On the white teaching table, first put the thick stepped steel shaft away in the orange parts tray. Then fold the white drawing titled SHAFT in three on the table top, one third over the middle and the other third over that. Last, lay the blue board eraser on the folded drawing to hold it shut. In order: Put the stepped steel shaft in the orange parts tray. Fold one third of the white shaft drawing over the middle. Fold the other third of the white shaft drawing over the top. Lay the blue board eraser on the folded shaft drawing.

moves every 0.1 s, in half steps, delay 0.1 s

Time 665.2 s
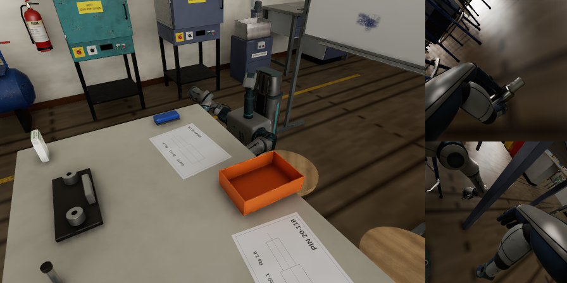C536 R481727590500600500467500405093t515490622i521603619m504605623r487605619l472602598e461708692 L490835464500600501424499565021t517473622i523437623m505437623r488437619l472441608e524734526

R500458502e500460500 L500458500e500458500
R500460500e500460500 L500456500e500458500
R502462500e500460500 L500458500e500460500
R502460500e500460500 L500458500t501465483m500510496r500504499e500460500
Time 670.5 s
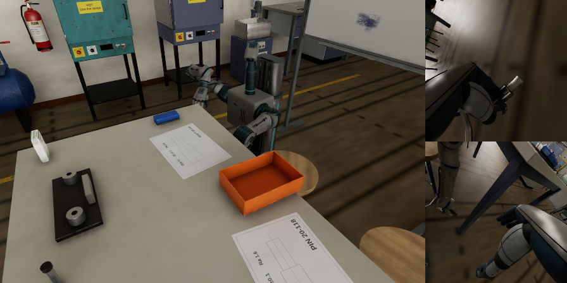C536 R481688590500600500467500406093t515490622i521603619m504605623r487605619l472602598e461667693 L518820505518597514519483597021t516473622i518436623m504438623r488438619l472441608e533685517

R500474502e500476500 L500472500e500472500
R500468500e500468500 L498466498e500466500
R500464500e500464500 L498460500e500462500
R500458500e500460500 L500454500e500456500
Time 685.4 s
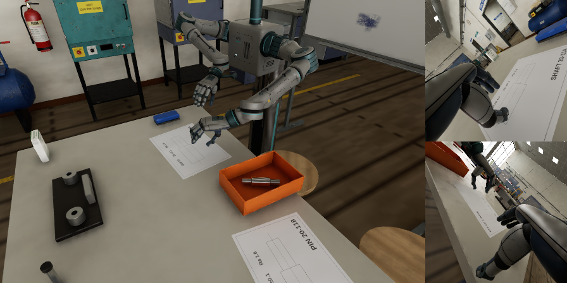C536 R489638513477592467463461416093t515490622i521603619m504605623r487605619l472602598e460572616 L486641443460591495592540496042t515481622i521424623m504423623r487424619l473422607e586586499

L500500500
Lt504498501i500496500
Lt528483499i501479498m500488502r500495500l500499500
Lt548463487i503461490m500462498r499478499l498495499
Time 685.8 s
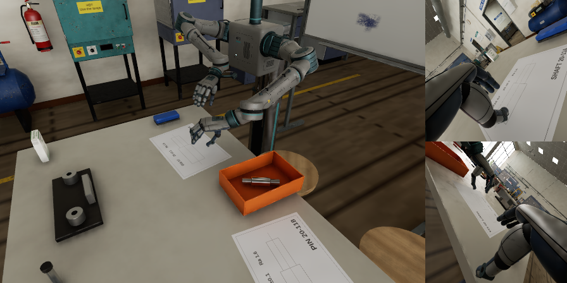C536 R489638513477592467463461416093t515490622i521603619m504605623r487605619l472602598e460572616 L486641443460591495592540496042t516481622i521423623m504423623r487424619l473422607e586586499

Lt548444470i505450478m500444487r497460493l492476491
Lt521436458i505458474m501447479r496449481l489465481
Lt492447462i503476481m501463477r496457475l491468479
Lt485469478
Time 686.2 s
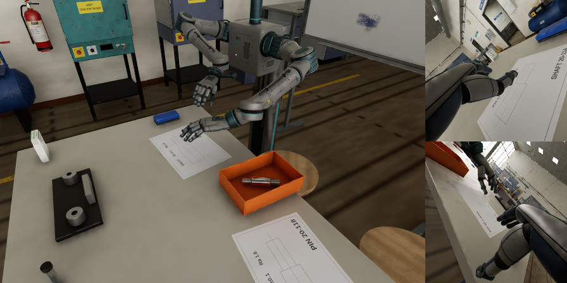C536 R489638513477592467463461416093t515490622i521603619m504605623r487605619l472602598e460572616 L486641443460592495592540496042t572428596i525372604m504370614r485385613l466400600e586586499

Lt489487490i500495494m500492491
Lt496496497r500496496l499498497
Rt505503501i500502499 Lt497498500m500498497l499498497
Rt531520502i501512494m500508498r500503499 Lm500500499
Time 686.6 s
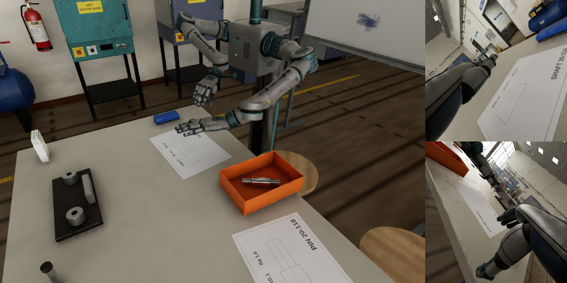C536 R489638513477592467463461416093t515490622i521603619m504605623r487605619l472602598e460572616 L486641443460592495592540496026t558397573i526361593m505351598r482359594l461382585e586586499

Rt555550491i503526485m500524491r499511495l498504497 Ll500498497
Rt554577471i505531477m500531486r497526484l495507495 Lt501501500r500499499
Rt521587455i504521482m500530482r496528480l491513489 Lt500501500l500499499
Rt490567461i502510490r496524479l491513487 Lt500500501
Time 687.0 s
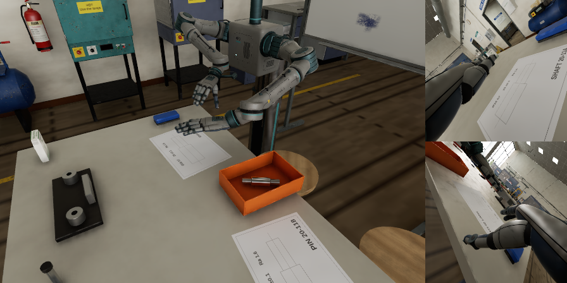C536 R489638513477592467463461416078t570534615i524627606m504626616r486617614l470605596e460572616 L486641443460592495592540496025t556396574i526360592m505351597r482358593l461380581e586586499

Rt479538477i501503496m501510491
Rt485516490i501504496m501507493r499506493l497504495
Rt493506496l499503496
Rt495503499m500504496 L500520500
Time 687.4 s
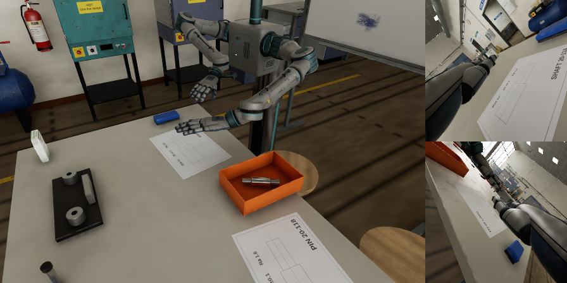C536 R489638513477592467463461416027t561601576i526638595m504646601r483641593l461618584e460572616 L486641443460592495592540496026t556396575i526360592m505351597r482358592l461380581e586586499

L500556500500500498500
Ri500501499 L500582498
L500586498
L500576498498500500500
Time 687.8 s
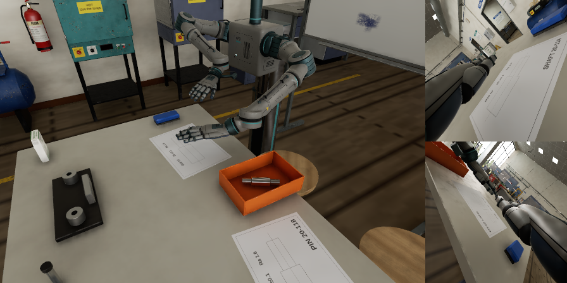C536 R489638513477592467463461416027t556603575i527640592m505650597r483642593l460620581e460572616 L486651443461592495592539496026t556396575i526360592m505351597r482358592l461380581e584590499

L500564500
L500544500
L500518500
L500504500
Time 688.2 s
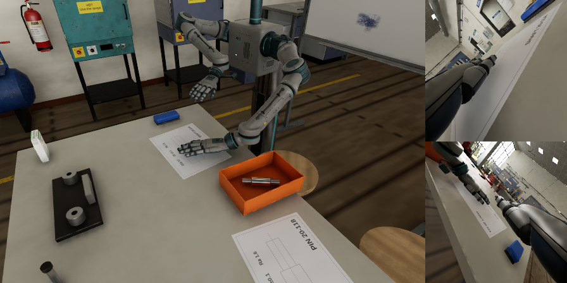C536 R489638513477592467463461416027t556603575i527641591m505650597r483642593l460620581e460572616 L486665443461592494592539495026t556396575i526360592m505351597r482358592l461380581e580597499

hold
hold
L500502500
L500506500
L500508500
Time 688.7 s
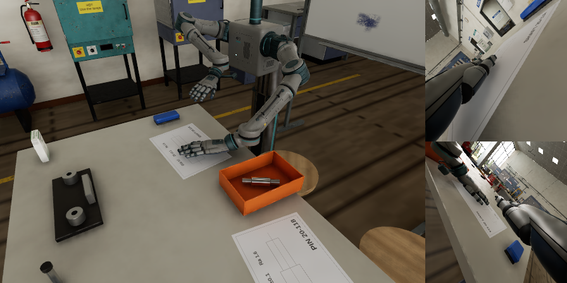C536 R489638513477592467463461416027t556603575i527641591m505650597r483642593l460620581e460572616 L486666443461592494592539495026t556396575i526360592m505351597r482358592l461380581e580597499

L498508500
L500510500
L500510500
L500508500
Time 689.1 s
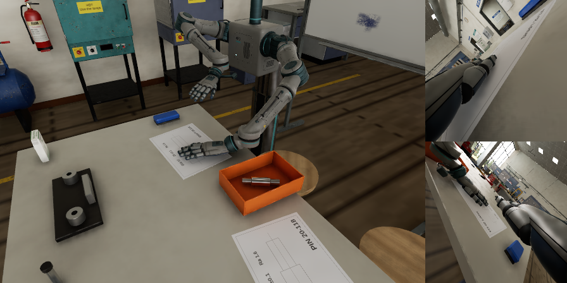C536 R489638513477592467463461416027t556603575i527641591m505650597r483642593l460620581e460572616 L486668443461592494592539495026t556396575i526360592m505351597r482358592l461380581e579598499

L500510500
L500512500
L500500500500500500500
hold
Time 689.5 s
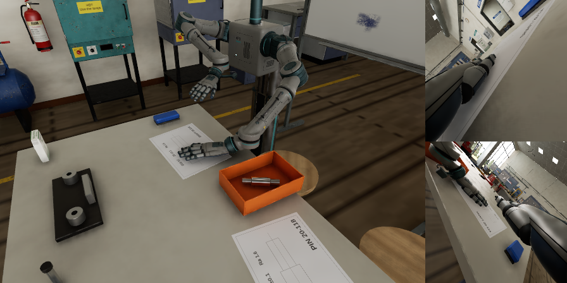C536 R489637513477592467463461416027t556603575i527641591m505650597r483642593l460620581e460572616 L486669443460592495592540495025t555395573i526359591m505351597r482358592l461380581e578599499

hold
hold
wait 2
L511504511500502498500
L525506523
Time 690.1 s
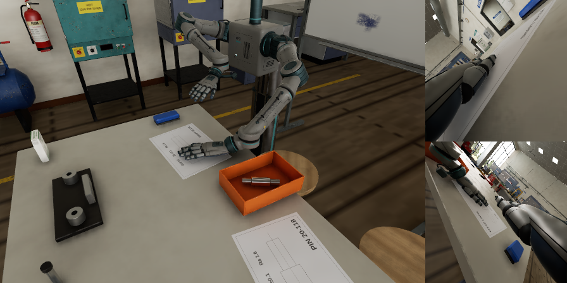C536 R489638513477592467463461416027t556603575i527641591m505650597r483642593l460620581e460572616 L486668443460592495592540495026t555396574i526360592m505351597r482358592l461380581e579599499

L536504532498504500500
L544504538498504500500t502502502
L546504542500504498500
L546504544500506498500t503502502
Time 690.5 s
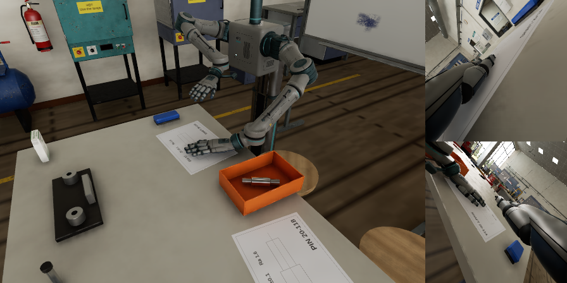C536 R489638513477592467463461416027t556603575i527641591m505650597r483642593l460620581e460572616 L493669449460592495592539494025t554395574i526360592m505351597r482358592l461380581e590596499

L546504544500506500500
L546504542500506500500
L546504542498506498500t503503502
L546504542498506498500
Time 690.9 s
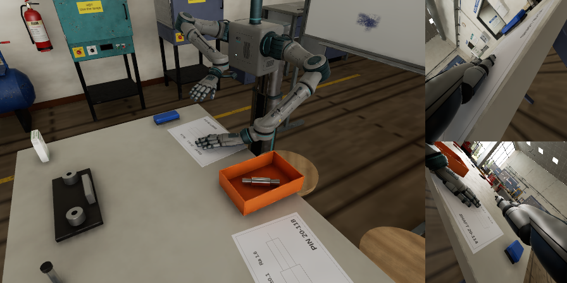C536 R489638513477592467463461416027t556603575i527641591m505650597r483642593l460620581e460572616 L503669459460592497591539491025t555395574i526360592m505351597r482358592l461380581e603595502

L546504544500506500500
L544504540t504503503
L527504523500504498500
L510504508
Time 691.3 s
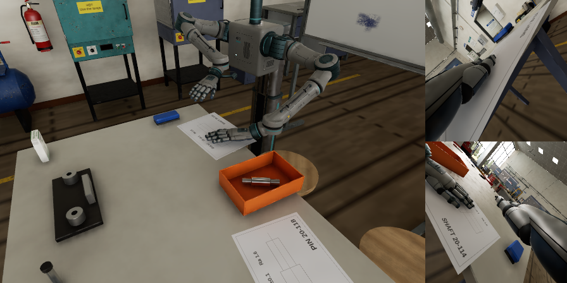C536 R489638513477592467463461416027t556603575i527641591m505650597r483642593l460620581e460572616 L512669468460592498591539488026t555396574i526360592m505351597r482358592l461380581e615596508

hold
hold
hold
hold
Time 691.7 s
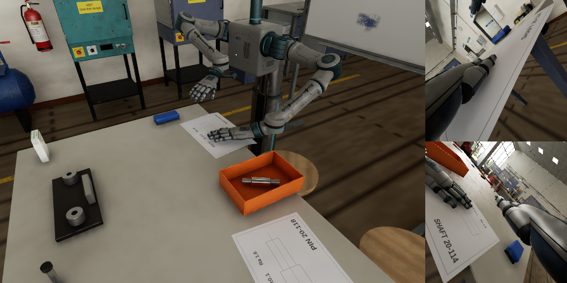C536 R489638513477592467463461416027t556603575i527641591m505650597r483642593l460620581e460572616 L514668469460592499591539487026t556396574i526360592m505351597r482358592l461380581e616596508

hold
L508478500
L520456503498496498500
L554462507500488498500t499500500
L589482513502484498500t498498498
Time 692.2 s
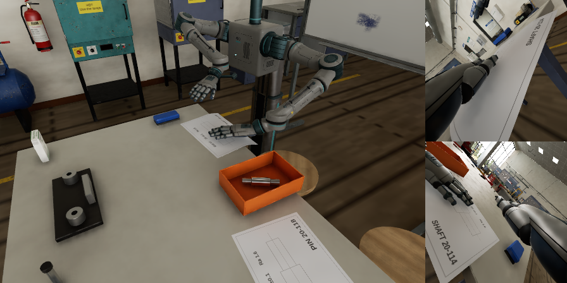C536 R489638513477592467463461416027t556603575i527641591m505650597r483642593l460620581e460572616 L516664469461592498592538488028t558398576i526360592m505351597r482358592l461380581e620596511

L605494515502482498500
R504504494 L605498515504480496500
R516526465504496502500 L603500513504480496500e562498581
R529548433510494506500 L603500513504480496500e554492583
